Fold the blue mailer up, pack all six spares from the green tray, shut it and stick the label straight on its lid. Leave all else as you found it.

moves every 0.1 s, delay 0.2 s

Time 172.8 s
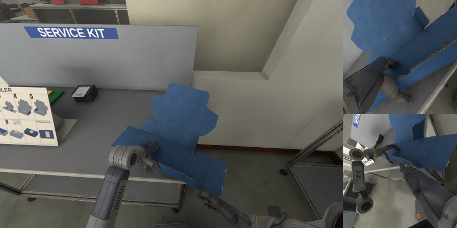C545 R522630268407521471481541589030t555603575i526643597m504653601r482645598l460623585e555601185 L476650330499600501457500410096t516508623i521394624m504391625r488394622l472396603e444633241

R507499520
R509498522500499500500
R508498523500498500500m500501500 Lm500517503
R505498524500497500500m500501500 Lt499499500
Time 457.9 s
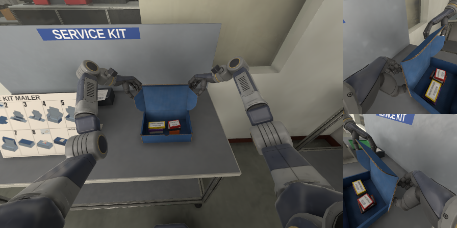C545 R526604397458590485444487582041t515521624i521576625m504578625r488578621l473580609e573584312 L457604394543590489452512413043t515481624i521423625m504422625r488423621l472420609e435591308

R489499495502500501500t501499500 L513499496
R491499495502500501500 L510499496502500500500t502500501
R493500495 L508500496t502499501
R494499496501500500500t502501500 L506500497
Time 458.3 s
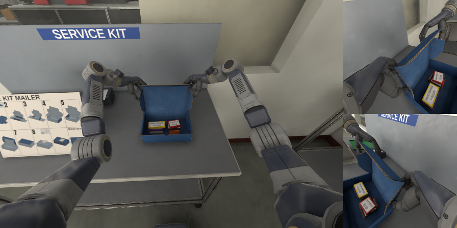C545 R521604396458590487443485581047t514515624i521577626m504577625r488578621l473580609e573586311 L463604393542590491452514413048t514485624i521423625m504422625r488423621l472420609e438593307

Rt503502500 Lt502495500i500502500r500503500l500505500
Lt502491499i500504500m500502500r500505500
Rt503503500 Lt502487498i500506499m500503500
Rt503503500 Lt501491499i500505500m500502500l500502500
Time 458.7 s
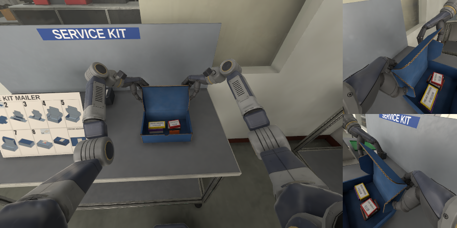C545 R519604395458590488443484581048t513514624i521577626m504577625r488578621l473580609e573587310 L465604393542590492452515414048t514486625i521423625m504422625r488423621l472421609e439595306

Rt504504500 Lt501494499m500502500r499503500l500503500
Lt501498500r499503500l500503500
L500499498t501499500i500503499
Rt503504500 Lt501500500r500501500
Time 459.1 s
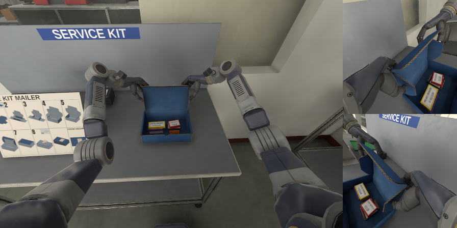C545 R519604395458590488443484581047t514515624i521577626m504577625r488578621l473580609e573587310 L465604393542590492452515413040t514480624i521425626m504425625r488428621l472426609e439595306

Rt503504500 Lm500499500
Li500502500
R500500495503501500500 L501500495503500500500t501499500i500501500
R500500491507501500500 L501500491507500500500
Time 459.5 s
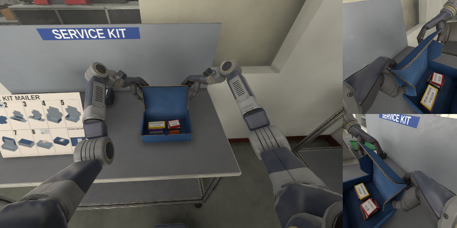C545 R519604395458590488443484581046t515516624i521577626m504577625r488578621l473580609e573588310 L465604393542590492452515413041t514482624i521425625m504426625r487430621l472428609e439595306

R501501485512500500500 L502502486512500500500
R501503480515500501500 L502503481516500501500
R500505478517500501500 L502504479517500501500
R500506479517500501500 L501506480517500501500
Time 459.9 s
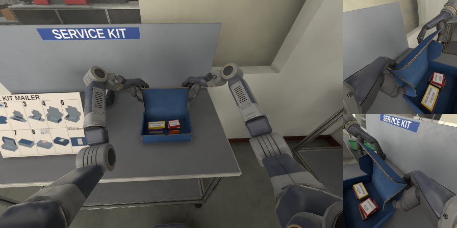C545 R519605392458591498444476579045t515517624i521577626m504577625r488578621l473580609e576594305 L466605390542591501452524415042t513482624i521425625m504425625r487430621l472428609e440602301

R500508481517500501500 L501508480518501501500
R500510482517499501500 L501509481518501501500
R500512482517499501500t501501500 L501511481517500501500t502499500
R500513482517500501500 L502512482517500501500
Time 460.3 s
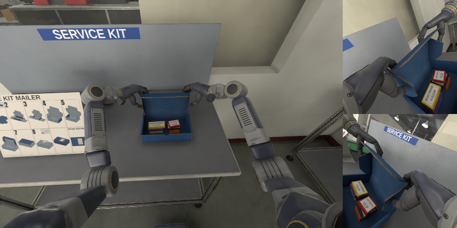C545 R519607385457588522444455570044t516518624i521577626m504577625r488578621l473580609e578610292 L466607383541588525452544425043t514482624i521425625m504425625r487430621l472428609e442616289

R500511485514500501500t501500500 L501511486514501500500
R500508490510500501500t501500500i500500499 L500509490510501500500
R500505496506500500500t501500500 L500506495506500500500
Rt501500500
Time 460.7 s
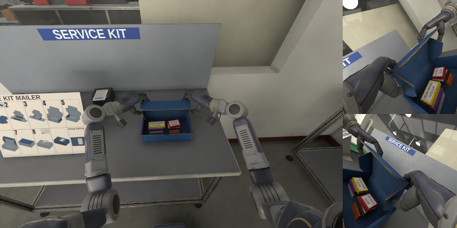C545 R520611379455579542445439557044t516518624i521577626m504577625r488578621l473580609e575621278 L466611377540579546451561438043t514483624i521425625m504425625r487430621l472428609e444626275

hold
Rt501500500
R499501499t500499500
R500504495504500501500 L501504496504500501500
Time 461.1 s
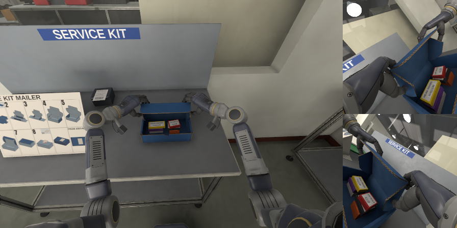C545 R520612378456577546445436553045t516517624i521577625m504577625r488578621l473580609e573623275 L466612376540577550451564441043t514483624i521425625m504425625r487430621l472428609e444627272

R500507491509500501500 L501508491509500501500
R500509490512500501500t501500500i500499501 L501511489512500501500
R500510490513500501500 L501511490513500500500
R500511491513500501500t501501500 L501511490513500500500
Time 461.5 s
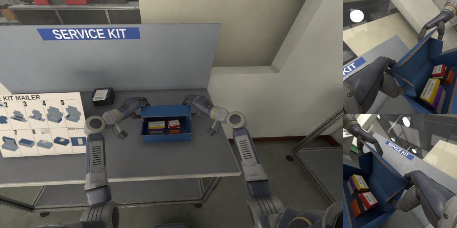C545 R520614376455572553445431547047t515516624i521577625m504577625r488578621l473580609e571626271 L466614374539573557450568447043t514483624i521424625m504425625r487430621l472428609e445629267

R500512492512500501500 L501512491512500501500
R500509495508500500500t502502501 L501509494508500501500
R500503498503500500500
L500501500501500500500
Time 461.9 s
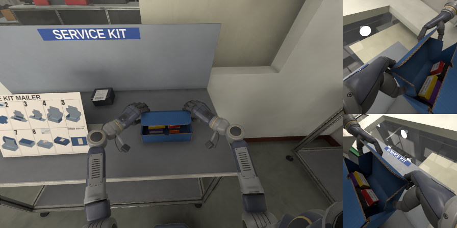C545 R520619373454561565446423534046t514516624i521577626m504577625r488578621l473580609e565630261 L466618371538562569450576460043t514483624i521424625m504425625r487430621l472428609e446632258

hold
hold
R504493495t501500499i500502499m500502500r500501500l500501500 L500500499500500502500
R509486491t501498499i500503499m500503500r500503500l500503500e505499497 L500499499500500504500
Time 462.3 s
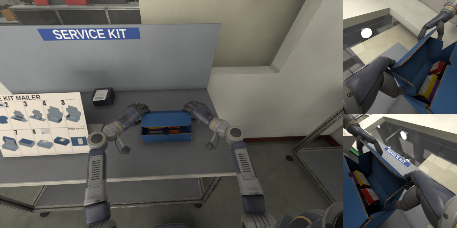C545 R520619373454560566446423533046t515516625i521577626m504577625r488578621l473580609e564631260 L466619371538561570449577461043t514483624i521424625m504425625r487430621l472428609e446632256

R510478488498500500500t501492499i500509500m500508500r500508500l500506500 L500498499500500506500
R507471485497500500500t500496500i500504500m500503500r500503500l500503500 L500497499500500508500
R502467482496500500500t499490500i500509500m500509500r500509500l500509499 L499496499499500509500
R496466480495500500500t499497500i500502500m500503500r500503500l500504500 L499496499499500509500
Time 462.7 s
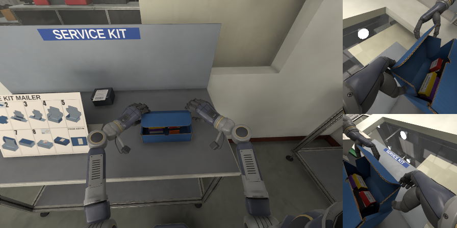C545 R523612369454561564446423535056t516512624i521583625m504583625r488583621l472585610e566630259 L466618371534563570444573461044t514483624i521424625m504425625r487430621l472428609e446632257

R485471481495500500500t499489500i500510500m500510500r500510500l501506498 L499497498500500509500
R475478484495500499500t500497500i500503500m500503500r500503500l500501499 L499497498500500510500t500499500
R467485486496500499500t500490500i500510500m500510500r500510500l500508497 L499497499499500510500t500499500
R462490488497500500500l499509496 L499497499499500509500t500502500i500499500m500498500r500492500l500492500
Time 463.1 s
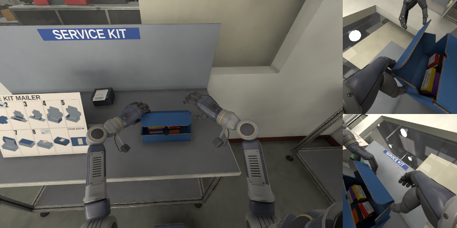C545 R519599361454566560446426540072t515503624i521591625m504590625r488591621l473590609e567630260 L465617370524568569434564460043t515482624i521424625m504425625r487430621l472428609e445631259

R501500499500500500500l499507497 L500499499500500500500
Rl499504498 Li501499500
Li501501500
L500500499
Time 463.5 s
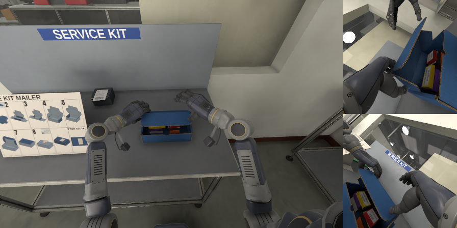C545 R514597359456568558445428542087t515496624i521598625m504598625r488599621l473595607e568629263 L465617371520570569431560460046t515483624i521422625m504423625r487423621l472421609e446631260

hold
hold
R495498498 Li500502500
R487496497 L500499498500500501500
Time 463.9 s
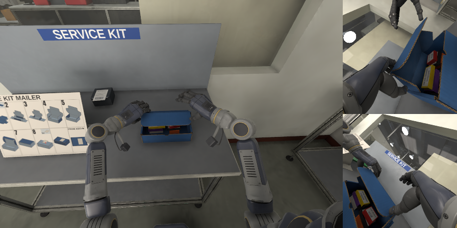C545 R514597359455568558445428542088t515495624i521598625m504598625r488599621l473595607e568629263 L465617371520570569431560460046t515484624i521422625m504423625r487422621l472420609e445631260

R479496496499500500500 L500499498500500503500i500503500
R473496496 L499499499500500505500
R469497496 L499499499500500505500
R468500496500500500500 L499500498500500505500
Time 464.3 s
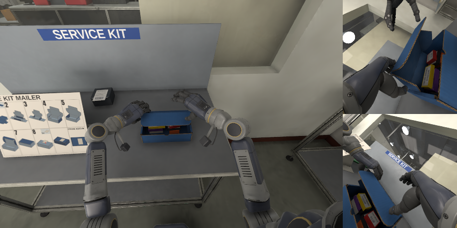C545 R507596358455569557445428543088t515495624i521598625m504598625r488599621l473595607e567629264 L465617371518570569429558460047t515484624i521421626m504423625r487422621l472420609e445631260

R470503496 L499499498500500505500i500504499
R473506496 L499499499500500505500
R479509497 L499499499500500505500i500505499
R487511498 L499499498500500505500i501505500
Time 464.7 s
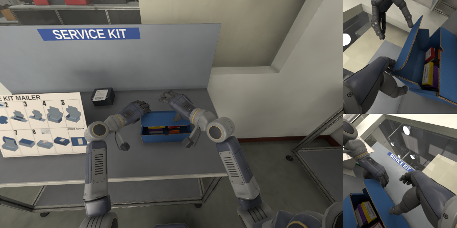C545 R494596357455569557445428543088t515495624i521598625m504598625r488599621l473595607e564629268 L464617370513572569425552459047t515484624i521421625m504423625r487422621l472420609e445631261

R494513499 L499499498499500505500i501506500
R498514500 L500499498499500505500
R500514502 L499499498500500504500i500504500
R500514504
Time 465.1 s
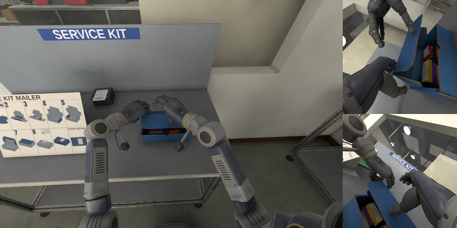C545 R489602357455569557445428543088t515496624i521598625m504598625r488599621l473595607e562630266 L464616370507573568421546459045t515484624i522424625m504423625r487422621l472420609e445630263

R500513506 L499499499500500501500i499501500
R499512507
R499511507 Li500497500
R499509508
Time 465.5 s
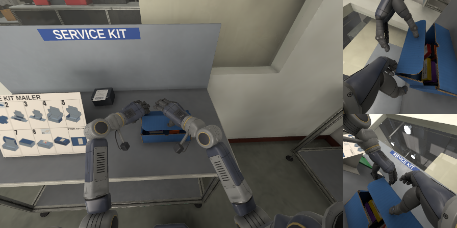C545 R489608359455569557445428543087t515496624i521598625m504598625r488599621l473595607e562630264 L463617370505573568420544459044t515484624i521426625m504423625r487422621l472420609e445630263

R499507508 Li500497500
R499505506
R500503504t499500500
R500501502
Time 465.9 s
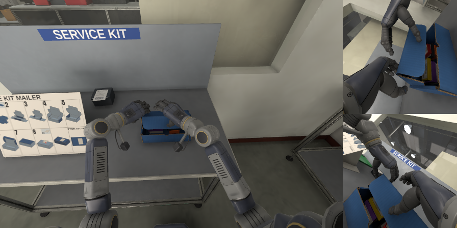C545 R489611363455569557445429544088t516495624i521598625m504598625r488599621l473595607e562630265 L463616370505573568420544459046t515484624i521423625m504423625r487422621l472420609e445630263

Rt498500500
Rt497501500
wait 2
Rt496501500
Rt496502500
L501500500
Rt496502500
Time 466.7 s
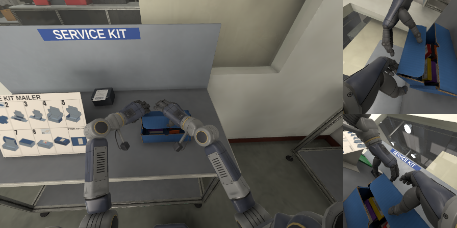C545 R489612363455569557445429544089t516495624i521598625m504598625r488599621l473595607e562630265 L463616370505573568420544459046t515484624i521423625m504423625r487422621l472420609e445630263

Rt496502500
hold
hold
R500501499 L500501498
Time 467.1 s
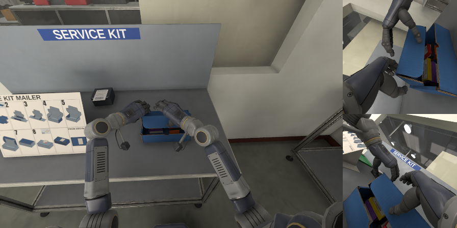C545 R488612363455569557445429544088t515495624i521598625m504598625r488599621l473596607e562630265 L464616370505573568420544459046t515484624i521423625m504423625r487422621l472420609e445630263

R501504498 L500503496
R501507497 L500505495
R501508497 L500507494
R501509497 L501507494
